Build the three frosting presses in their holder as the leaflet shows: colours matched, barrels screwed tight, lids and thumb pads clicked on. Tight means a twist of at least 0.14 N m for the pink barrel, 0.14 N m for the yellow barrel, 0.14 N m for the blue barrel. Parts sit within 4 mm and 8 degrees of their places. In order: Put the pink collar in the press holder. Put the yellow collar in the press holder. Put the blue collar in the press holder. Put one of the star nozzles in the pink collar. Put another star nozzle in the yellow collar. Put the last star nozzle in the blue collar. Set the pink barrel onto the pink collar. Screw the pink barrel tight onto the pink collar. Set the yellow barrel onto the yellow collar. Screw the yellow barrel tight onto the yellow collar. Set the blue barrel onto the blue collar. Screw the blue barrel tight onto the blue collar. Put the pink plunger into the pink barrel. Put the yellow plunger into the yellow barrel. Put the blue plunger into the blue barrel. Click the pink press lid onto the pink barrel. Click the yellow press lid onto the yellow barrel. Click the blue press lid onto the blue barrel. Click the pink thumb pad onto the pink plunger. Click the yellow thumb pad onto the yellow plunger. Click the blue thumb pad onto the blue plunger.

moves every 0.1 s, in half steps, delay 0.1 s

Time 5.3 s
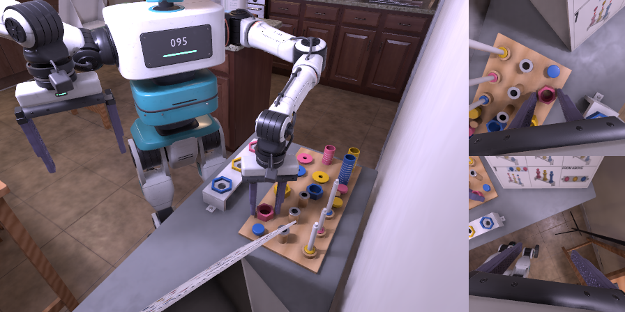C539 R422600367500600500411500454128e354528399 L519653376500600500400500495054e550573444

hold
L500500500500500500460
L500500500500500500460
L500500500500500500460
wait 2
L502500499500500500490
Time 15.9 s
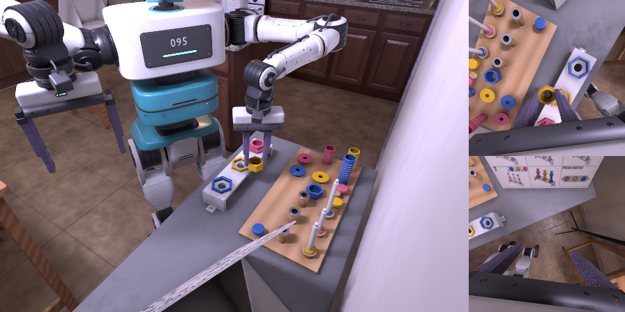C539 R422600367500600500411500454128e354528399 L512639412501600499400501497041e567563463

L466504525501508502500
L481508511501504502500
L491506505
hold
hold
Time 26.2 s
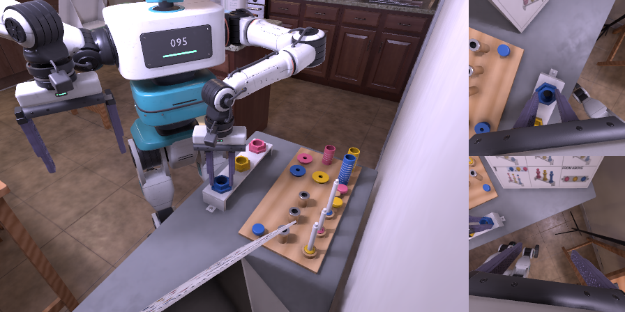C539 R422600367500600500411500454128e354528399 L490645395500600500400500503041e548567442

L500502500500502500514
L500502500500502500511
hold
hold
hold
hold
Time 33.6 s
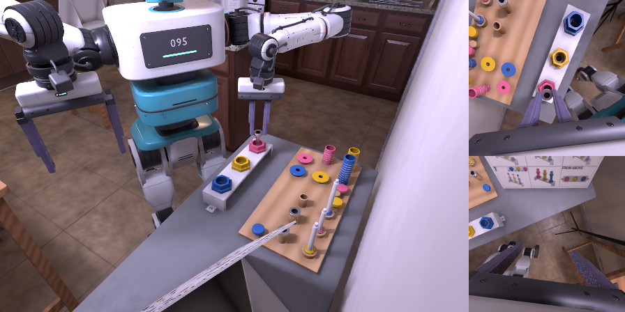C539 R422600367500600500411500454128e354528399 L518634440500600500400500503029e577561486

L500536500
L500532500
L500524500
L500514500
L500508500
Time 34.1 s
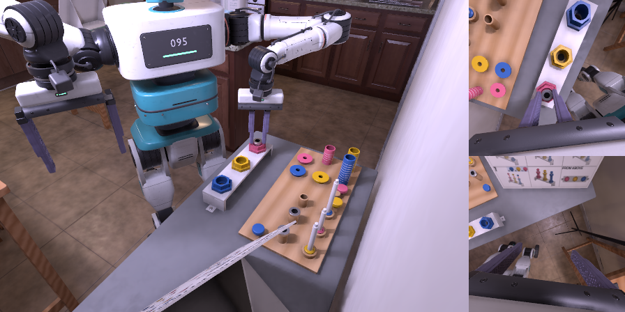C539 R422600367500600500411500454128e354528399 L518641440500600500400500503029e577565485

hold
hold
hold
L500500500500502500515
L500500500500502500509
hold
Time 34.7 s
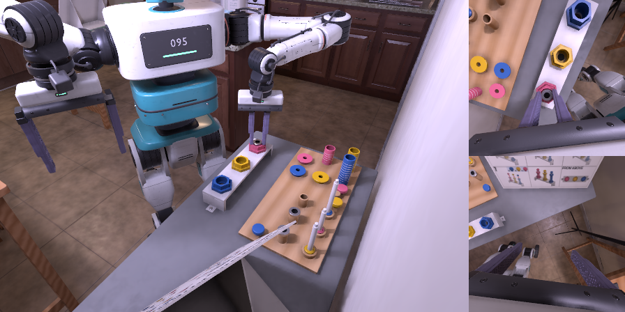C539 R422600367500600500411500454128e354528399 L518642440500600499400500504032e577566485

hold
hold
hold
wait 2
L501486497
L504474491
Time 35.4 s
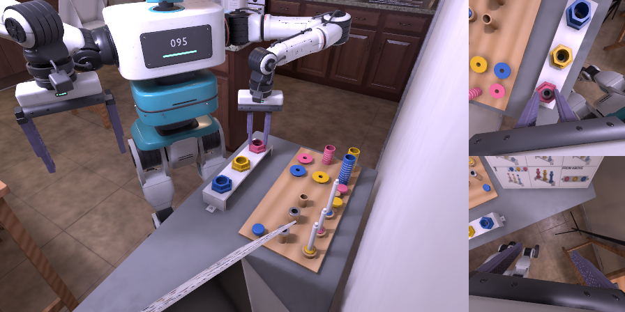C539 R422600367500600500411500454128e354528399 L518642440500600500400500504038e577566485

L509476469
L515486447502498499504
L520498423e486490457
L525504409500500500500
L527506405
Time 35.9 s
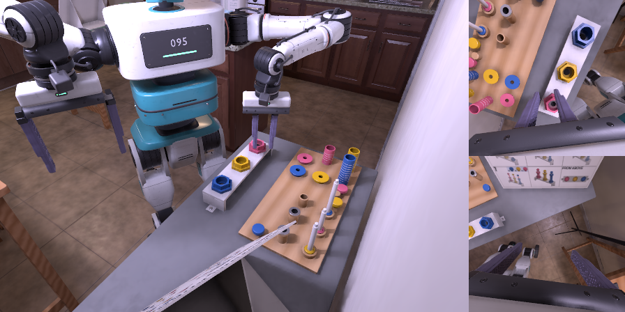C539 R422600367500600500411500454128e354528399 L521638429500600501400500503038e575563480

L527508405
L527508405
L528508402
L528508402e467506445
L526508403e462504443
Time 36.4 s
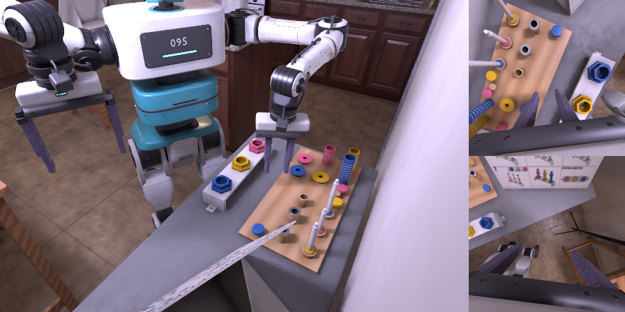C539 R422600367500600500411500454128e354528399 L529640400500600501400500504042e569565465

L526506403e457508442
L527508405e451512441
L525506416e452508450
L520508432
L513510455
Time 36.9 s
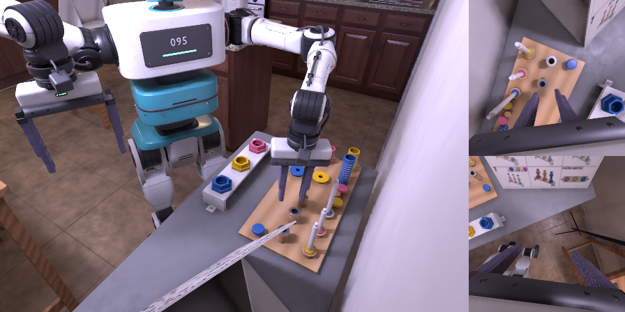C539 R422601367500600500411500454128e354528399 L536642376500600501400499504042e556567449

L507510477
L504508491
hold
hold
hold
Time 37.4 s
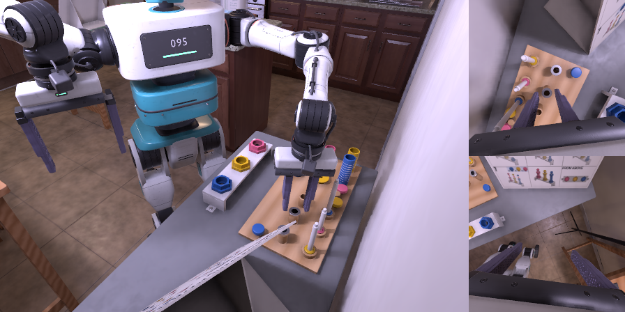C539 R422600367500600500411500454128e354529399 L537643371500600500400500504042e551569444

hold
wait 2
L500508500
L501514502
L501518502
L500516500
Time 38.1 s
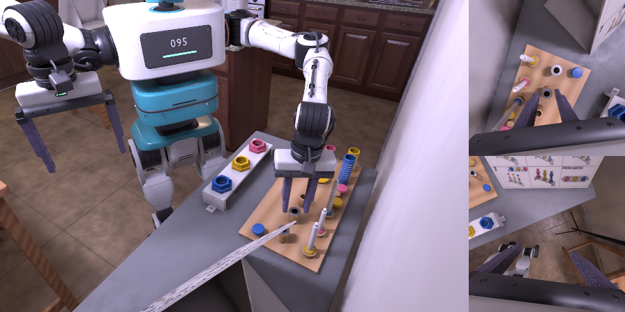C539 R422600367500600500411500454128e354529399 L538645371500600500400500504042e551570445

L500512500
L500508500
hold
hold
L500500500500500500460
L500500500500500500460
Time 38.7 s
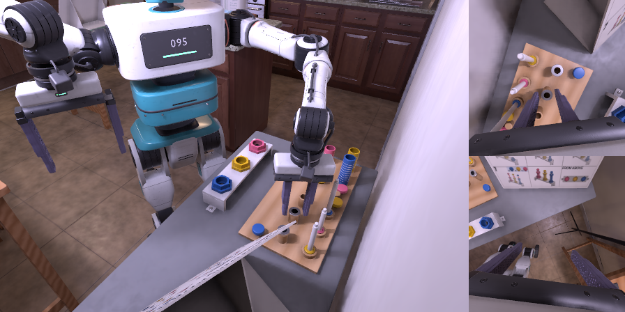C539 R422600367500600500411500454128e354529399 L538648371500600500400500504042e551571445

L500500500500500500460
hold
L502500499500500500490
L500500500500500500490
L500500500500500500490
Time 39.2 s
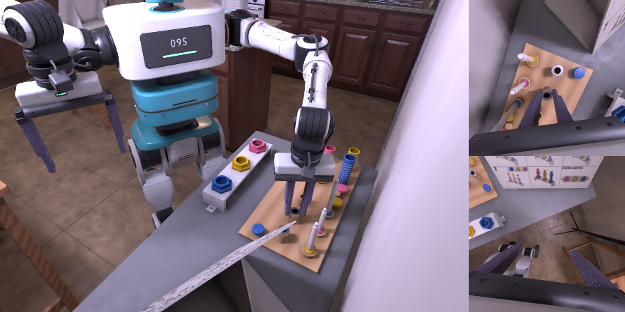C539 R422600367500600500411500454128e354529399 L538648371500600500400500504029e551572445

hold
hold
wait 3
L500484500
L500466500
L498444501
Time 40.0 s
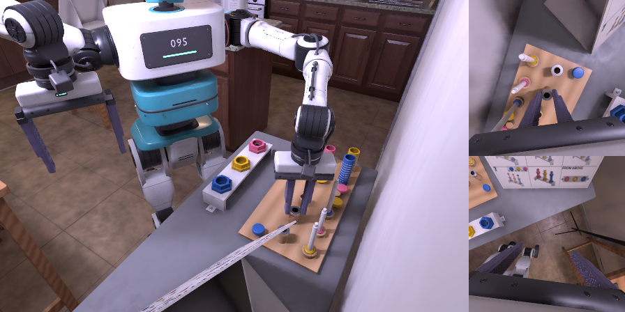C539 R422600367500600500411500454128e354529399 L538645371500600500400500504029e551571445

L496432505
L484440521e514462515
L471462541
L458478562
L445486576
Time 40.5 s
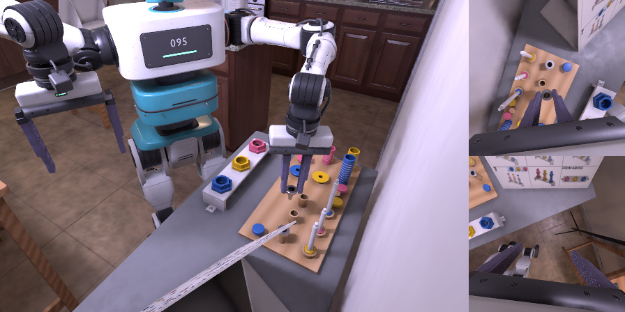C539 R422600367500600500411500454128e354528399 L533632377501600499400501504029e555563448

L441488581e530482536
L441490581
L439490582
L440490584
L442492583
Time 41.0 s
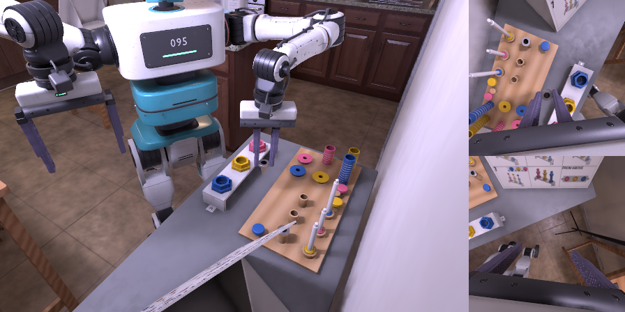C539 R422600367500600500411500454128e354528399 L517628399501600499400501504029e563559458

L442494578
L451504566e504494507
L462516550e501496502
L480524528
L492524510
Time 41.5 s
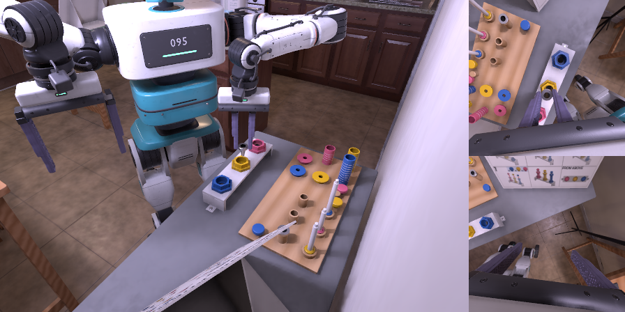C539 R422600367500600500411500454128e354528399 L505630417500600499400500504029e565557461

L498514504
L498504501
hold
hold
hold
L500510500
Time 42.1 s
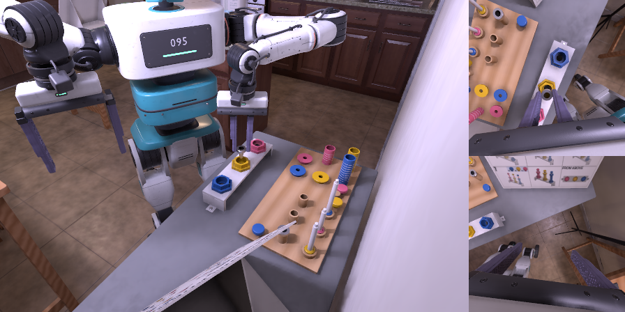C539 R422600367500600500411500454128e354528399 L504632418500600500400500504029e565559461

L500520500
L499530498
L500534500
L500532500
L500526500
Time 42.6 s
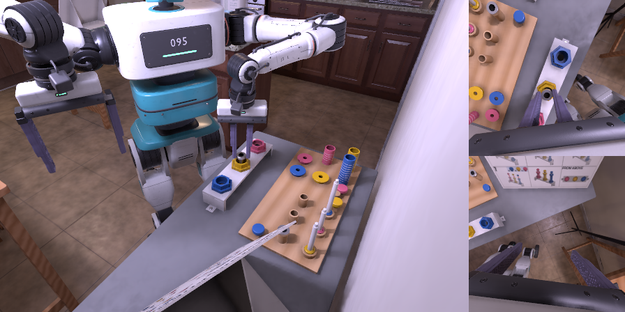C539 R422600367500600500411500454128e354528399 L504638418500600500400500504029e565562460

L500516500
hold
L500502500
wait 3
L500500500500500500515
L500500500500500500509
hold
hold
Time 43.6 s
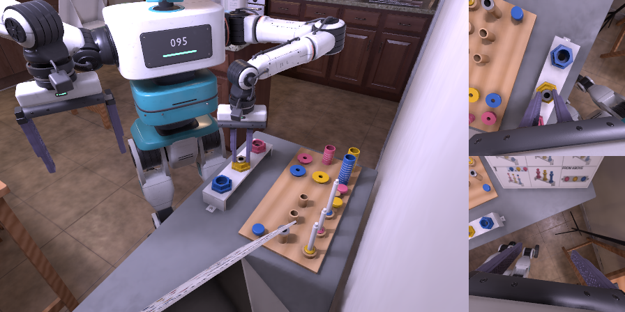C539 R422600367500600500411500454128e354528399 L504642418500600500400500504029e565564460

hold
hold
hold
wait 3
L501484497
L504472491500500500504
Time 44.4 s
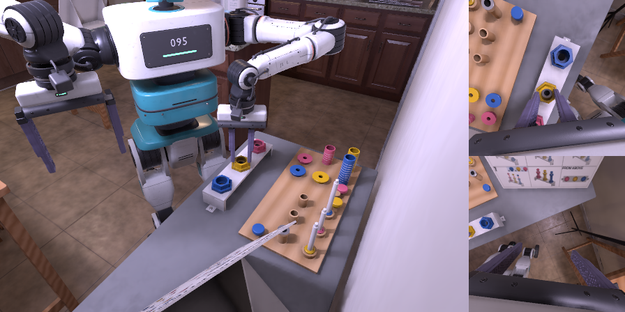C539 R422600367500600500411500454128e354528399 L504642418500600500400500504038e565564460

L515478466498498501500
L524488439497498499500
L533498418497498499500e482496478
L537506406496496500500
L540506402496496500500
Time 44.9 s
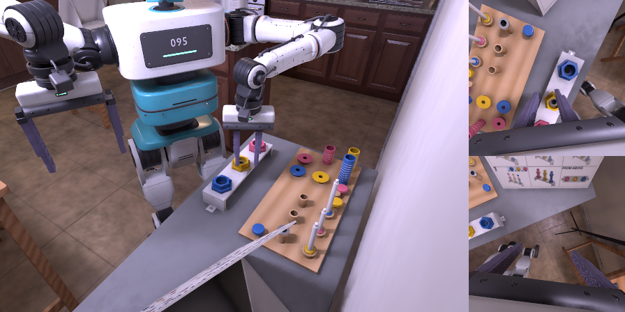C539 R422600367500600500411500454128e354528399 L509638405500600499400500502042e563562457

L539506400495496499500
L539508400495496499500
L539508400495496499500e460510461
L540508399493496500500e453506456
L540508402493496500500
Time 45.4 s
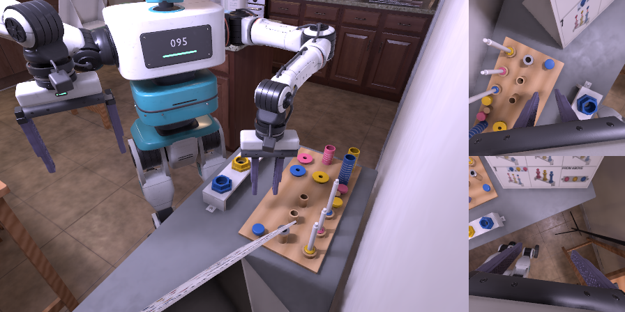C539 R422600367500600500411500454128e354528399 L519640381500600497400500499042e554566448

L536508411495496499500
L530506424495496499500
L518512452
L510518478
L504512491
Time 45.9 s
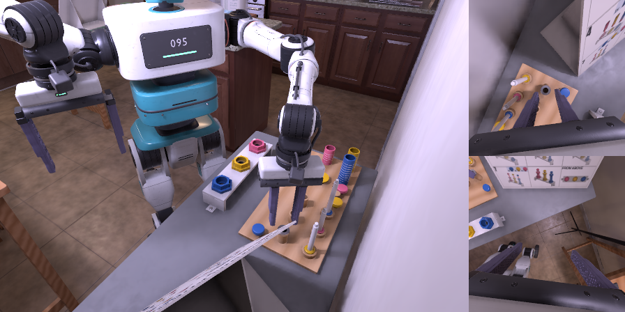C539 R422600367500600500411500454128e354529399 L528642358500600493400499495042e539570437

hold
hold
hold
hold
hold
hold
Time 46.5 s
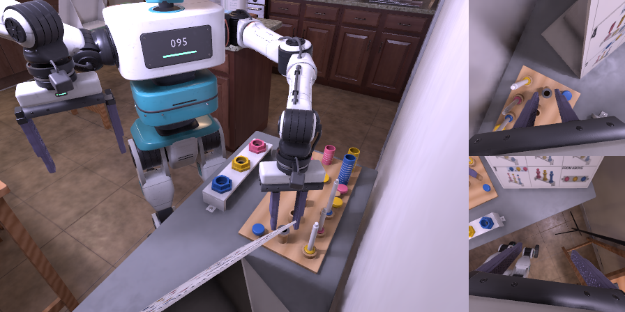C539 R422600367500600500411500454128e354529399 L528644357500600492400500495042e539571436

L500506500
L502514499
L502518499
L500516500
L500512500
L500508500
